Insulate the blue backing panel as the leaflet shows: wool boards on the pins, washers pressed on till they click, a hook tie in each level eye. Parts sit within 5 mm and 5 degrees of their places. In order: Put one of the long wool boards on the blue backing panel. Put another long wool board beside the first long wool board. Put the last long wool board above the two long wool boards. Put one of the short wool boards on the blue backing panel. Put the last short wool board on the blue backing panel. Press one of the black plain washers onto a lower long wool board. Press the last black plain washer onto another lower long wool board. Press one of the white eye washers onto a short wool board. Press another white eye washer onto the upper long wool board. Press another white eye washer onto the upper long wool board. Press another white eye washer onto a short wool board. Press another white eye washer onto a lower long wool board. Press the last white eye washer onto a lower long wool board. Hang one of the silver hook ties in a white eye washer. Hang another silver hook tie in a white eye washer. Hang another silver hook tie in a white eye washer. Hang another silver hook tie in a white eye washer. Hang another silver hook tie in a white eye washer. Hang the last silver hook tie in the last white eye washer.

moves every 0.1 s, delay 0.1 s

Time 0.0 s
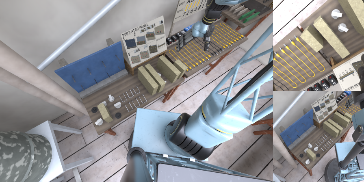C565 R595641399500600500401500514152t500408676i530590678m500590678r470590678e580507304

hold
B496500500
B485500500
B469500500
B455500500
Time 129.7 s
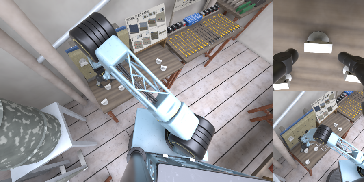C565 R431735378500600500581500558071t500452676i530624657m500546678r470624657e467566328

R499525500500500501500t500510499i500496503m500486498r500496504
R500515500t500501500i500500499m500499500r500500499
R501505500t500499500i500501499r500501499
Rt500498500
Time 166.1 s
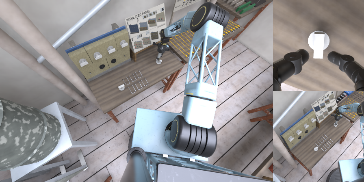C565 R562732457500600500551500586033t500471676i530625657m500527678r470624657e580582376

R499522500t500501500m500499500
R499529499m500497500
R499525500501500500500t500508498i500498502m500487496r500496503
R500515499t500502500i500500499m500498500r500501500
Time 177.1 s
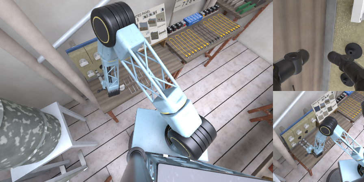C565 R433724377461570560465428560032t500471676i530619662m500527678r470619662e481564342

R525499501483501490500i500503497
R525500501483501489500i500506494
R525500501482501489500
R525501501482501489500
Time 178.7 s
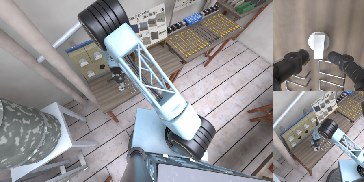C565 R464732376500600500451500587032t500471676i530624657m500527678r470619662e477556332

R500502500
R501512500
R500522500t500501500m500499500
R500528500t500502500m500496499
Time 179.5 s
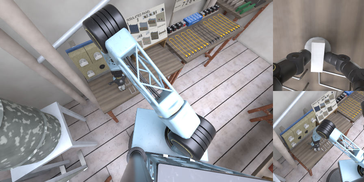C565 R464743376500600500451500587022t500475675i530622658m500520676r470620661e475565337

Rt500500501m500502502r500503497
Rt500502500m500498500
Rt500511496i500497503m500484494r500498501
Rt500519493i500493506m500472488r500496504
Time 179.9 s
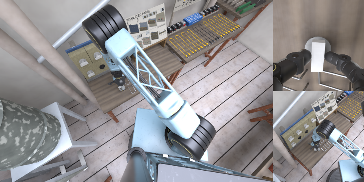C565 R464743376500600501451499587021t500476676i530624658m500520677r470621660e475565337

Rt500502499i500501499m500499500r500504496
Rt500508497i500499500m500488496r500504497
Rt500516494i500498502m500477490r500499501
Rt500519493i500492506m500472487r500492506
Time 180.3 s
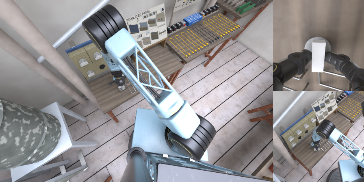C565 R464743376500600501451499587017t500478675i530621660m500518677r470622660e475565337

Ri500492506m500472487r500492506
Ri500492506r500492506
Ri500492505r500492505
Ri500492505r500492505
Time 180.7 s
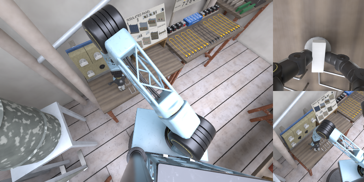C565 R464743376500600501451499587016t500479675i530612667m500518677r470613667e475565337

Ri500492505r500492505
Ri500492505r500492505
R501492500i500492505r500493504
R501480501501500501500
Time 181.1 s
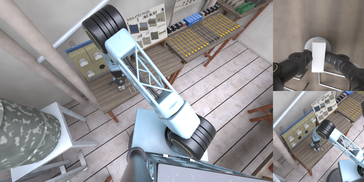C565 R464743376500600501451499587016t500479675i530603673m500518677r470603673e475565337

R503470504504500503500
R506469507509500505500i500499500r500498501
R508474511512499507500
R509481513512499508500
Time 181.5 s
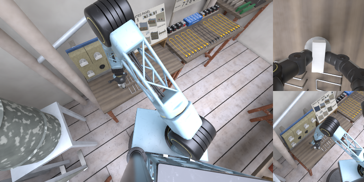C565 R465732379495599509451490587016t500479675i530598675m500518677r470599675e481556335

R511486515512499508500i500498501r500498500
R512489516512499508500
R511490518513499509500e549497528
R512492520514500509500i500498500r500498501e545502526
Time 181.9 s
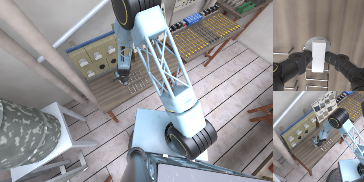C565 R469726385484595526452470583016t500479675i530597676m500518677r470596675e500549345

R513494522515499510500e546509529
R516496525516499511500e548515532
R517497527517499512500e547522533
R517499527518499512500
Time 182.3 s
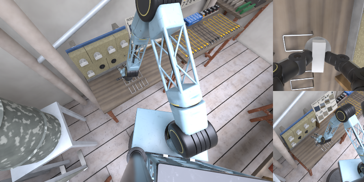C565 R474723395472585545457447573016t500479675i530595676m500518677r470595676e517551355

R517501526518499512500
R517502527518499512500
R516502527518499511500
R516503528518500511500
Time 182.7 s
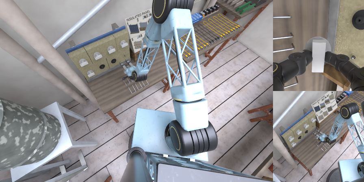C565 R480723406459566563466425557016t500479675i530595676m500518677r470594676e533562367

R515503528518500511500
R515504529519499511500
R514504529519499511500
R513504530519499511500
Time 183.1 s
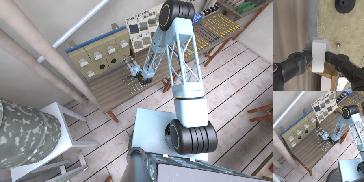C565 R486722418451542576478409536016t500479675i530595676m500518677r470594676e542578376

R511504531518500511500
R509504530518500511500
R506504530517500510500
R503504530515499509500
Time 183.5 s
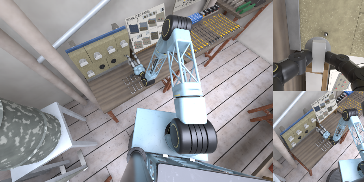C565 R490723431446515583492401513016t500479675i530595676m500518677r470594676e549597382

R497503528510499506500
R493502523506500503500
R494501513
hold
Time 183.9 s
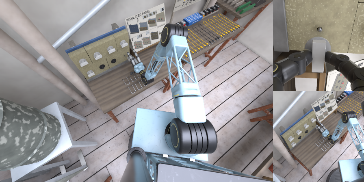C565 R488723441445500584500400500016t500479675i530595676m500518677r470594676e551609384

hold
hold
R499500500
R492499498501500501500
R484499495502500502500
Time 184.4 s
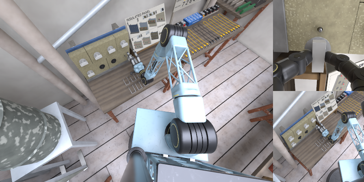C565 R488723442446500584500400500016t500479675i530595676m500518677r470594676e550610384

R479500494502499502500
R480500496502499502500
R485499500
R490500503
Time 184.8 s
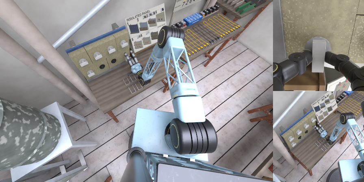C565 R481723440445497583502400497016t500479675i530595676m500518677r470594676e547613384

R494500505501500500500
R496500506
R496499506
R496499506
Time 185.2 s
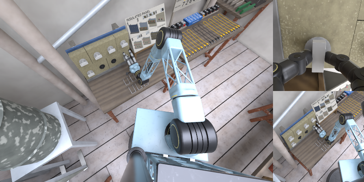C565 R478723442445495583503400496016t500479675i530595676m500518677r470594676e545614384

hold
hold
hold
R499500503
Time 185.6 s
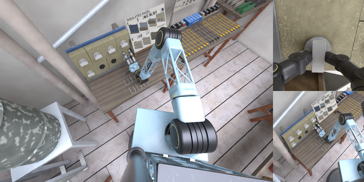C565 R477723443445495583503400496016t500479675i530595676m500518677r470594676e544614384

R497500506
R495500507
R495500507
R495499508m500471486
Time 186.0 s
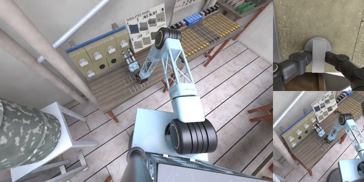C565 R476723445445495583503400496015t500479675i530595676m500518676r470594676e544615384

R493499510
Rt500518493m500472487
R494499509
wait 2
R497499505t500513496m500478492
R499499501t500504499m500492498
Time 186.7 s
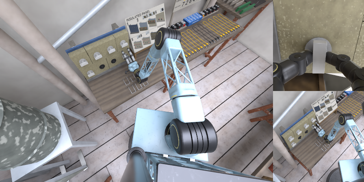C565 R475723446445496583503400496015t500480674i530595676m500519676r470594676e543615384

R500499499t500500499m500499500
R501499498t500500499m500500499
R502499497t500500499m500500499
R502499496t500500499m500501500
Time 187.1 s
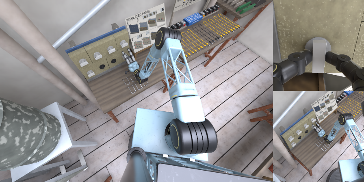C565 R476723445445495583503400496019t500478674i530595676m500520677r470594676e544615384

Rt500498500i500502499m500503500r500502499
R501500498t500497500
R501500499m500502500
Rt500499500
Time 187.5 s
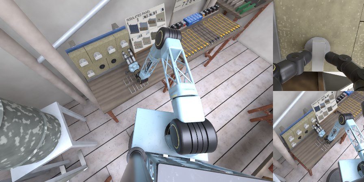C565 R476723444445495583503400496023t500476674i530596675m500522676r470595676e544614384

Rt500498501i500513493m500502501r500514492
R504500494t500494501i500516491m500506501r500517491
R510500484t500490501i500521487m500510501r500516490
R516500475499498497500t500488501i500516489m500512501r500515489
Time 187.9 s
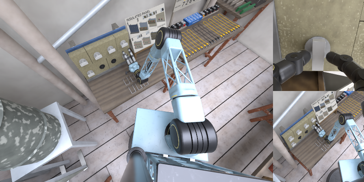C565 R477723443445495583503400496028t500473675i530606670m500525677r470606670e544614384

R517500471499494493500t500490501i500512491r500513490
R514500471499490489500i500507495r500510493
R511500473499488486500i500504497r500505496
R510500474500487485500r500501499
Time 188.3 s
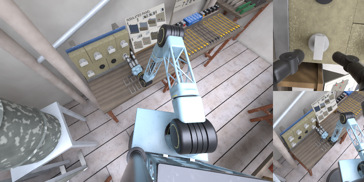C565 R483723432439501579494400497050t500462676i530623658m500536678r470623658e546609384

R509500475501486485500m500501500r500501499
R508501475501486485500r500504497
R507501475502486485500
R506501474503486484500r500502498
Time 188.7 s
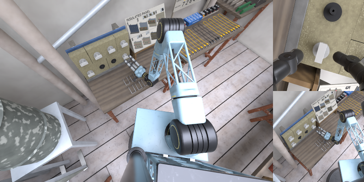C565 R486724421427515567474404494052t500461676i530625657m500537678r470623659e542598382

R505501475504486484500
R505501475504487484500
R505502474505488484500
R504501473506489484500
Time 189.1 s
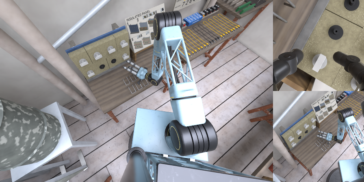C565 R489725411421528554456412482053t500461676i530625657m500537678r470625657e535590379

R504502473506489483500
R503502473506490483500
R503502473506491482500
R503502473507493482500e466483484
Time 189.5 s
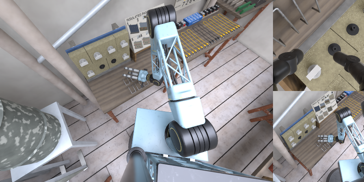C565 R491726399422542546441426467053t500461676i530625657m500537678r470625657e526583375

R503501473507493482500e464483482
R503503472506494481500
R502503472506495481500
R502503472506496481500
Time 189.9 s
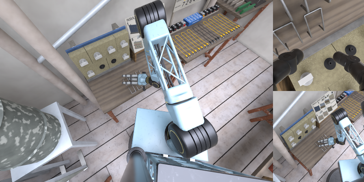C565 R492727388430556543429446454053t500461676i530625657m500537678r470625657e512576368

R501504472505497480500
R501505473505497480500
R501506472504497480500
R500508473503498480500
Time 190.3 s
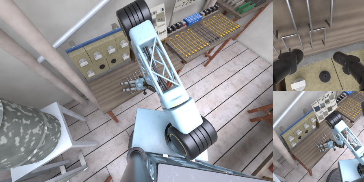C565 R493729377444570545421471447053t500461676i530625657m500537678r470625657e496571357

R500509475502499482500
R498512480501499486500
R498514487500500491500
R498512494500500495500
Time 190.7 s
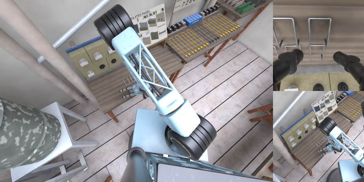C565 R494733367460580546418492443053t500461676i530625657m500537678r470625657e480570345

R499507497
R500502499
hold
hold
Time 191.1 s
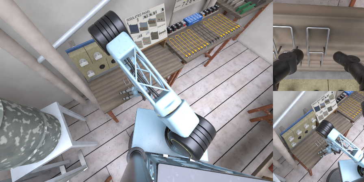C565 R493737366464581546418495443053t500461676i530625657m500537678r470625657e475573342

R496505507
R492512513
R491517514
R494518509500501500500
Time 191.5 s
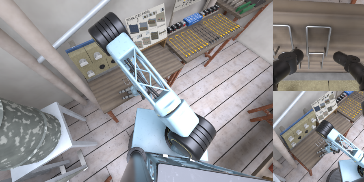C565 R491740369464581546418495443053t500461676i530625657m500537678r470625657e475575343

R498517504
R499515501
R500509500
hold
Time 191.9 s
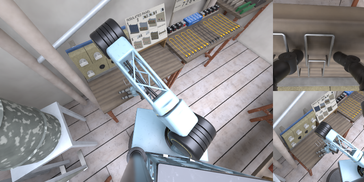C565 R490746370464581546417495444053t500461676i530624657m500537678r470625657e474581345

hold
Rt500502500m500499500
Rt500505500m500495500
hold
Rt500505500m500495500
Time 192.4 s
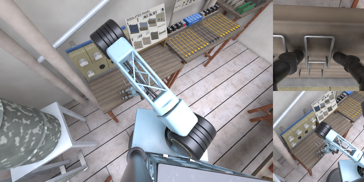C565 R490747371464581546417495444050t500462676i530625657m500536678r470625657e473582345

Rt500501500m500499500
Rt500504499i500499501m500494499r500498502
Rt500507498i500495504m500489497r500493506
Rt500509497i500491507m500486496
Ri500492507r500493506
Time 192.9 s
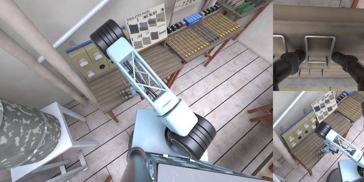C565 R490747371464581546417495444045t500465676i530623659m500533678r470623658e473582345

Rt500509498i500492506m500486497r500492506
Ri500492506r500492506
Ri500492505r500492506
Ri500492505r500492505
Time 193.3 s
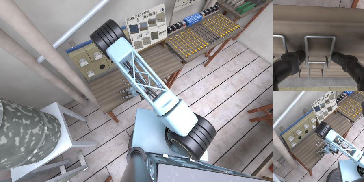C565 R490747371464581546417495444044t500466675i530613667m500533678r470613666e473582345

Ri500492505
R500494500i500492505r500497502
R500482501r500496502
R499471505501501497500
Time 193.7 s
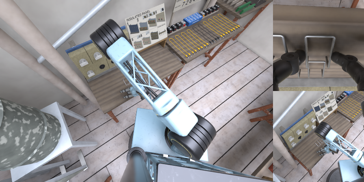C565 R490746370464581546417495444044t500466676i530603673m500533678r470606671e474582345

R499466510502504492500
R496465518503506487500r500496502
R495466524504508484500
R494467532503509483500r500496502
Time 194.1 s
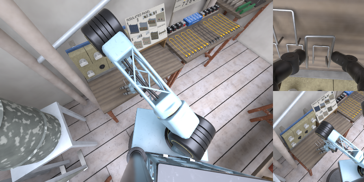C565 R490734375474583549415504448044t500466676i530600675m500533678r470602673e472566334

R493468538502509483500
R493469544500509486500
R493471547498508489500r500498501
R494474548496505493500
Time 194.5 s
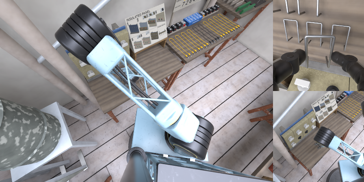C565 R488721389497585553413524457044t500466676i530600675m500533678r470598675e467555316

R495478545494502497500
R496480542493501500500
R497484535493500502500
R497488528493498503500
